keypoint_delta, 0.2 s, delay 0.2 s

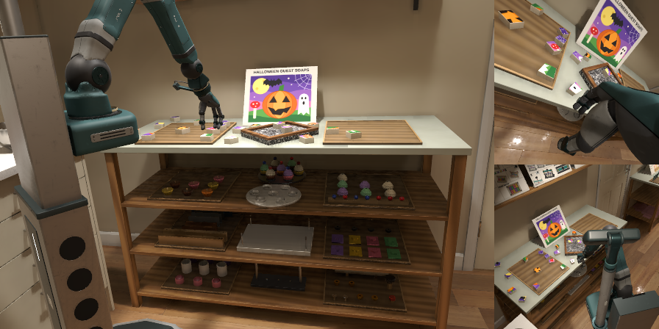R -161 299 1433, -9 99 -12, 59 15 80, 59, tips 15 10 124, 21 83 126, 4 84 125. Base. Camera 402, -2 31 95, 100 6 0

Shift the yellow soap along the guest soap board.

R500500500497499497502500504t500500500i500501500m500501500 B550505608
